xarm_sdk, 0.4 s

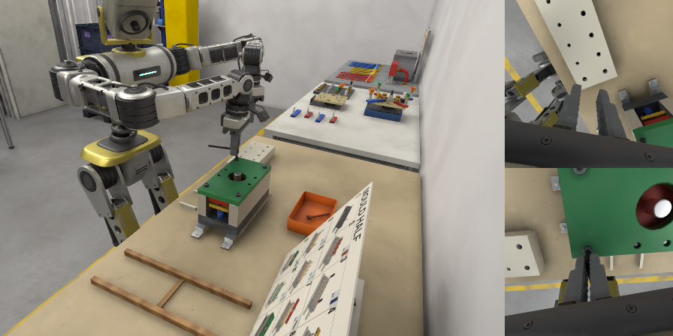R 445 -3 1011, -3 0 -100, 21 -98 0, 5. L 388 181 1052, 0 0 -100, 85 -53 0, 22. Base. Camera 889 -780 1436, -39 79 -47, 88 47 6
right.set_servo_cartesian([444.7, -3.4, 1011.4, -179.9, 1.8, 12.1])
right.set_gripper_position(41)
left.set_servo_cartesian([388.4, 181.0, 1051.9, -179.9, 0.1, 57.8])
left.set_gripper_position(166)
base.move(0.0, 0.0, 0.0)

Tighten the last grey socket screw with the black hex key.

right.set_servo_cartesian([452.0, -12.4, 1029.0, -180.8, 4.8, 15.2])
right.set_gripper_position(0)
left.set_servo_cartesian([388.6, 181.2, 1051.8, -179.9, 0.1, 57.8])
base.move(0.0, 0.1, 0.0)
